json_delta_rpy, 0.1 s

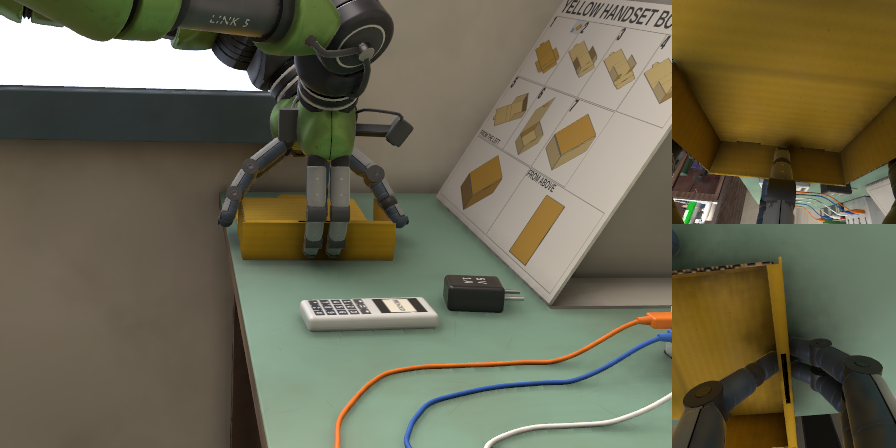R 435 85 20, 0 0 -100, -2 -100 0, 3, tips 0 -9 143, 12 11 145, -12 11 145. L 434 144 23, -3 -50 -87, 100 -2 -2, 126, tips 0 94 133, 12 -91 135, -12 -90 136. Base. Camera 281 -893 293, 16 95 -25, 99 -16 4

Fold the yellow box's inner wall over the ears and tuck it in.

{"right": {"grip": 0.00, "thumb": {"thumb_x": 0.0, "thumb_y": -1.2, "thumb_z": 0.2}, "middle": {"middle_x": 0.0, "middle_y": 1.1, "middle_z": -0.9}}, "left": {"position": {"x": 0.3, "y": 1.0, "z": 8.0}, "thumb": {"thumb_x": 0.0, "thumb_y": 1.1, "thumb_z": -0.9}, "index": {"index_x": 0.0, "index_y": -1.7, "index_z": -0.9}, "middle": {"middle_x": 0.0, "middle_y": -2.9, "middle_z": -1.9}}}
